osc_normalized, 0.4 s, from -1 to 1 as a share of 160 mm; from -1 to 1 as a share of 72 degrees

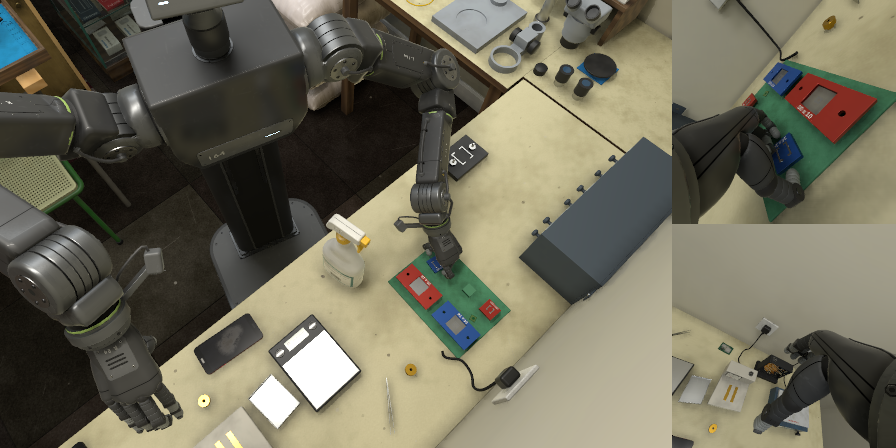R 514 -241 1283, 0 0 -100, 100 0 0, 81, tips 13 -10 103, 18 89 104, 3 89 105, -11 90 102, -24 88 86. L 425 319 825, 0 0 -100, -99 -10 0, 30, tips 13 -10 91, 13 -69 91, 5 -37 62, -8 -34 55, -18 -33 50. Base. Camera 683 -76 1903, -39 19 -90, 44 90 0

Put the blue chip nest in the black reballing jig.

[0.000, 0.000, 0.000, 0.000, 0.000, 0.000, -1.00, 0.000, 0.000, 0.000, 0.000, 0.000, 0.000, 0.000, 0.000, 0.000, 0.000, 0.000, 0.000, 0.000, 0.000, 0.000, 0.000, 0.000, 0.000, 0.000, 0.000, 0.000, 0.44, 0.000, -0.032, 0.001, 0.004, 0.042, 0.000, 0.000, 0.000, 0.000, 0.000, 0.000, 0.000, 0.000, 0.000, 0.000, 0.000, 0.000, 0.000]
